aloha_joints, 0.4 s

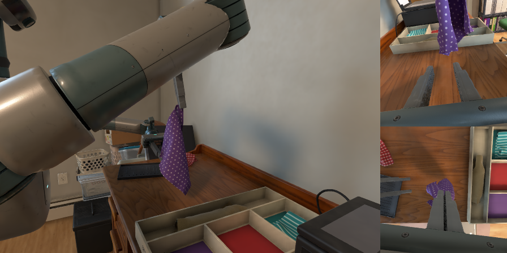R joints 120 3 -86 85 -71 99 -84, 543 93 357, 17 -4 -98, -21 -98 1, 2. L joints 64 67 -75 98 150 -59 -86, 556 237 117, 0 -94 -34, -100 0 0, 41. Torso joints 581. Base. Camera 158 -584 423, 52 84 -18, 85 -52 2
[1.117, 1.167, -1.305, 1.716, 2.614, -1.025, -1.508, 0.32, 2.099, 0.046, -1.499, 1.486, -1.232, 1.724, -1.463, 0.01, 0.581, 0.000, 0.000, 0.000]

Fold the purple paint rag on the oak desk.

[1.117, 1.167, -1.305, 1.716, 2.614, -1.025, -1.508, 0.32, 2.099, 0.046, -1.499, 1.486, -1.232, 1.724, -1.464, 0.00, 0.581, 0.000, 0.000, 0.000]
